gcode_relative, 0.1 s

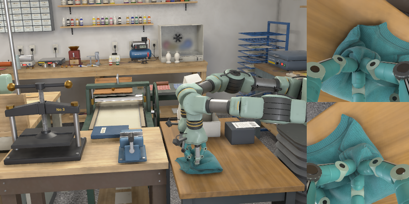R 625 -10 48, -5 9 -99, -86 -50 -1, 2, tips 0 -11 143, 7 4 142, -7 4 142. L 621 79 47, -5 -10 -99, 87 -50 1, 2, tips 0 10 143, 8 -4 142, -7 -3 142. Base. Camera 848 1256 622, -6 -96 -27, -100 7 -3

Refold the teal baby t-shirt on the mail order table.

T1 G91 G1 X1.4 Y-0.6 Z-1.1 A0.0 B0.0 C0.0 S0.0
T1 M100 (thumb) 0.0 -12.0 6.0
T1 M100 (index) 14.0 9.0 9.0
T1 M100 (middle) -14.0 9.0 9.0
T2 G91 G1 X0.7 Y1.2 Z-1.3 A0.0 B0.0 C0.0 S0.3
T2 M100 (thumb) 0.0 12.0 6.0
T2 M100 (index) 15.0 -9.0 9.0
T2 M100 (middle) -14.0 -8.0 9.0
